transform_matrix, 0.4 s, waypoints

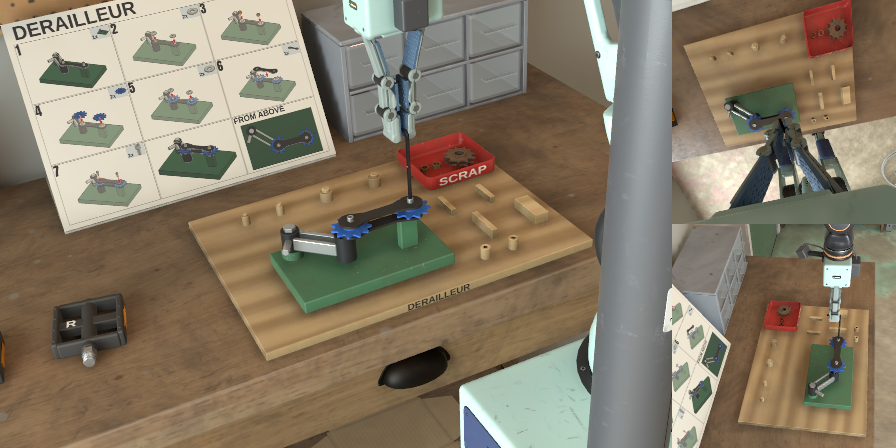R 454 39 1073, 0 1 -100, 4 -100 -1, 5. Base. Camera -425 452 1555, 79 -29 -53, -40 -91 -9
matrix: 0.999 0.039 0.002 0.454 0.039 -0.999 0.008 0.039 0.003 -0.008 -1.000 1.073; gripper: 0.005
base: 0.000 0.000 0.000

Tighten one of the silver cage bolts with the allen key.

matrix: 0.954 0.300 0.000 0.454 0.300 -0.954 -0.001 0.042 0.000 0.001 -1.000 1.072; gripper: 0.000
